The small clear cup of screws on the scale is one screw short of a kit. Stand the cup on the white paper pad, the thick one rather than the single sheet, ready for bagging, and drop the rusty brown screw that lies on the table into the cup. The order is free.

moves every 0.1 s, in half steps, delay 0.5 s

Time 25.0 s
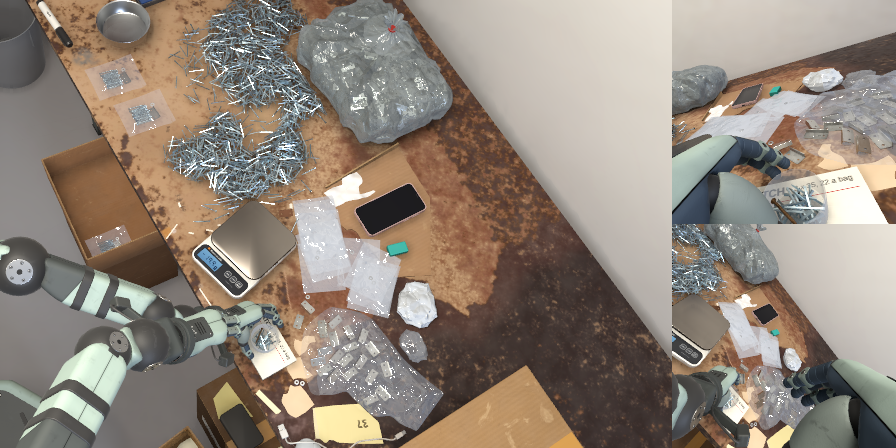C565 R495814334500600500584500554081t513490603i518589604m503589605r489590602e451734262 L523874352547584472440508421068t512501605i520420605m505420605r492466555e423806358

L424468550
L436472542
L454480532
L473488518
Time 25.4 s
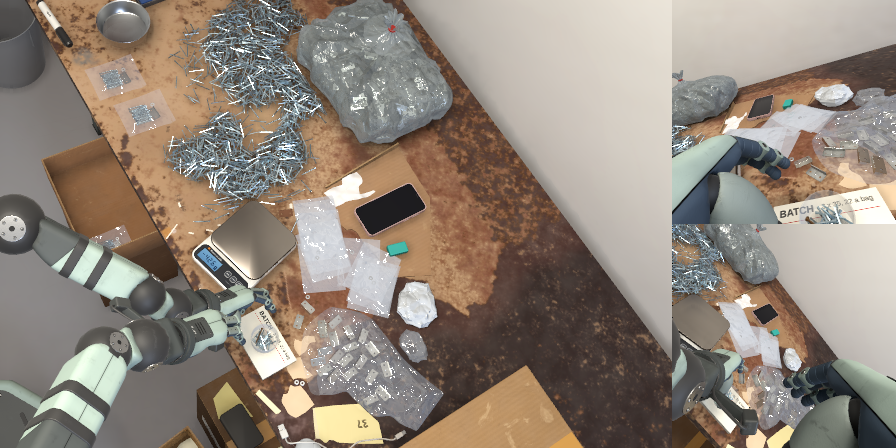C565 R495814334500600500584500554081t513490603i518589604m503589605r489590602e451734263 L514862359547584473440508421068t512501605i520420605m505420605r492466555e419791374

L490494506
hold
hold
hold
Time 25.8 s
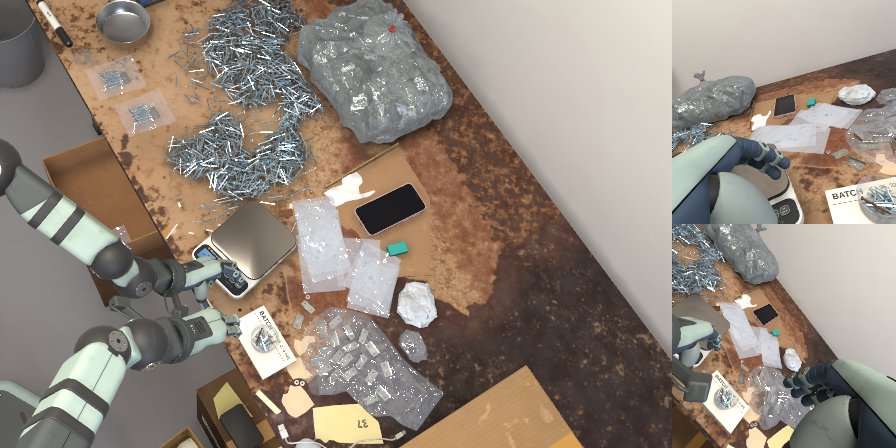C565 R495814334500600500584500554081t513490603i518589604m503589605r489590602e451734262 L500855368547584472440508421068t512501605i520420605m505420605r492466555e411781388

hold
hold
L499500498
hold
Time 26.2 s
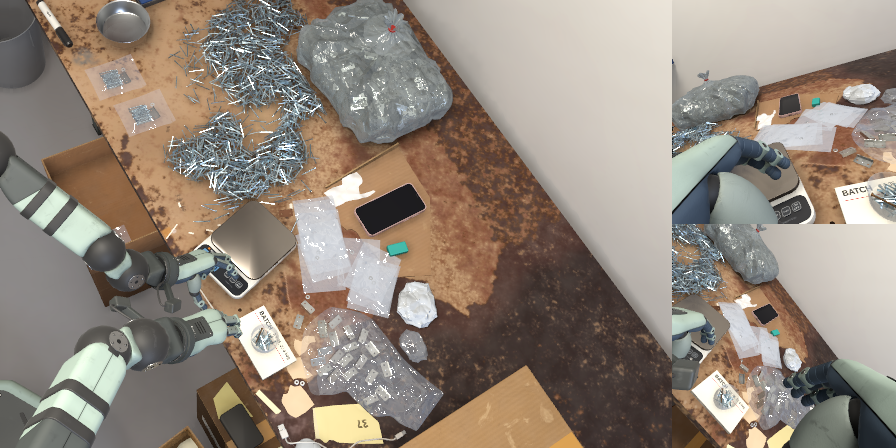C565 R495814334500600500584500554081t513490603i518589604m503589605r489590602e451734262 L500855369547584472440508421068t512501605i520420605m505420605r492466555e410781389

hold
hold
hold
hold
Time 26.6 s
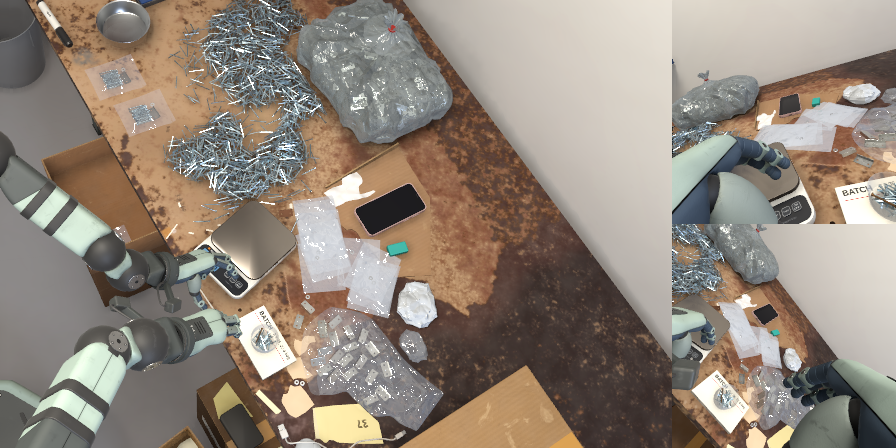C565 R495814334500600500584500554081t513490603i518589604m503589605r489590602e451734263 L500855368547584472440508421068t512501605i520420605m505420605r492466555e410781389

hold
hold
hold
hold
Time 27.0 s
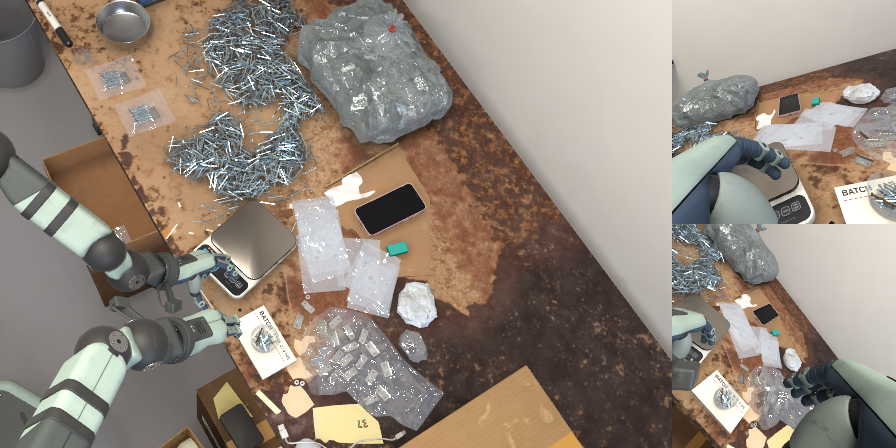C565 R495814334500600500584500554081t513490603i518589604m503589605r489590602e451734262 L500855368547584472440508421068t512501605i520420605m505420605r492466555e410781389

hold
hold
hold
hold
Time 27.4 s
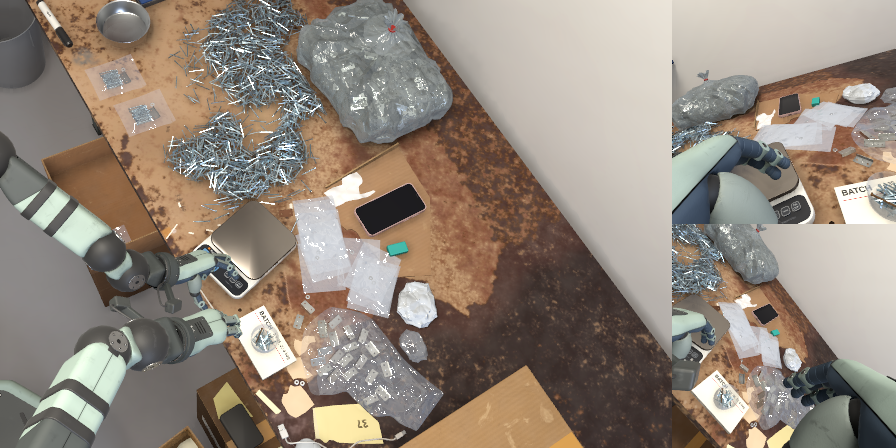C565 R495814334500600500584500554081t513490603i518589604m503589605r489590602e451734262 L500855368547584472440508421068t512501605i520420605m505420605r492466555e410781389

hold
hold
hold
hold
hold
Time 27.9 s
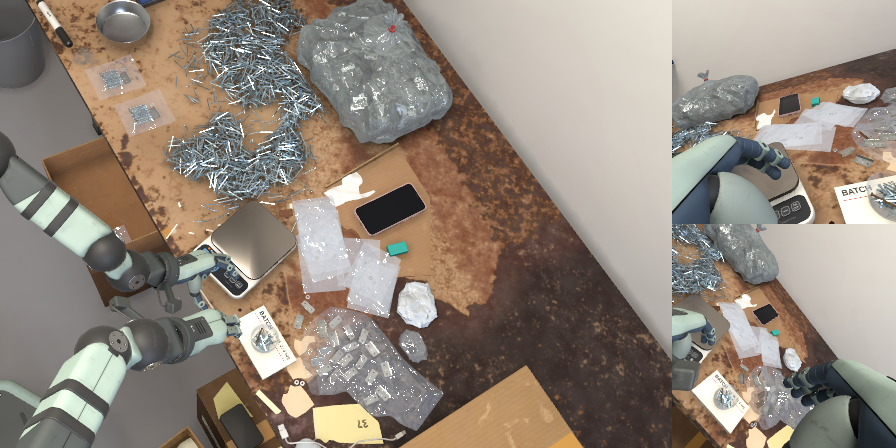C565 R495814334500600500584500554081t513490603i518589604m503589605r489590602e451734262 L500855368547584472440508421068t512501605i520420605m505420605r492466555e410781389

hold
hold
hold
hold
